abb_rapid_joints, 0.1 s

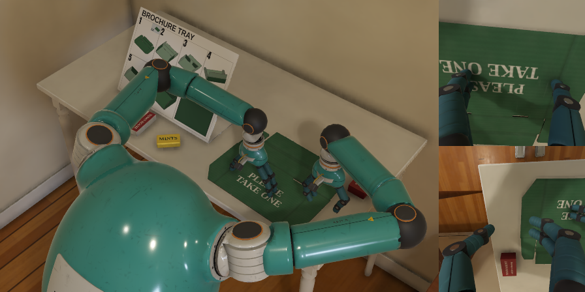R joints 106 74 -73 115 95 -86 -25, 470 -201 102, 0 0 -100, -1 100 0, 58, tips 0 -38 145, 12 37 147, -12 37 147. L joints 108 46 -84 103 86 -79 -9, 474 43 16, 2 0 -100, 1 100 0, 126, tips 0 77 145, 12 -75 146, -12 -75 146. Torso joints 380. Base. Camera -522 -670 1369, 54 46 -70, 64 -77 0
T_ROB_R: MoveAbsJ [105.9,73.6,-73.1,114.7,95.1,-86.2,-25.0], vmax, fine, tool0;
T_ROB_R: g_MoveTo 58.3;
T_ROB_R: Set_thumb [0.0,-38.3,145.3];
T_ROB_R: Set_index [11.5,37.1,146.6];
T_ROB_R: Set_middle [-11.5,37.1,146.6];
T_ROB_L: MoveAbsJ [108.2,45.5,-83.6,102.7,85.7,-78.7,-8.9], vmax, fine, tool0;
T_ROB_L: g_MoveTo 126.1;
T_ROB_L: Set_thumb [0.0,76.7,145.2];
T_ROB_L: Set_index [11.5,-74.9,146.2];
T_ROB_L: Set_middle [-11.5,-74.6,146.3];
Set_torso [380.4];
Set_base [0.0,0.0,0.0];

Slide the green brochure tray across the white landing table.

T_ROB_R: MoveAbsJ [106.0,73.6,-73.1,114.6,95.1,-86.3,-25.0], vmax, fine, tool0;
T_ROB_R: g_MoveTo 58.8;
T_ROB_R: Set_thumb [0.0,-38.5,145.3];
T_ROB_R: Set_index [11.5,37.0,146.7];
T_ROB_R: Set_middle [-11.5,37.1,146.7];
T_ROB_L: MoveAbsJ [107.8,45.6,-83.7,106.3,85.5,-78.8,-5.0], vmax, fine, tool0;
T_ROB_L: g_MoveTo 118.5;
T_ROB_L: Set_thumb [0.0,71.1,146.9];
T_ROB_L: Set_index [11.5,-70.2,148.2];
T_ROB_L: Set_middle [-11.5,-71.4,147.7];
Set_base [0.0,-0.1,0.0];
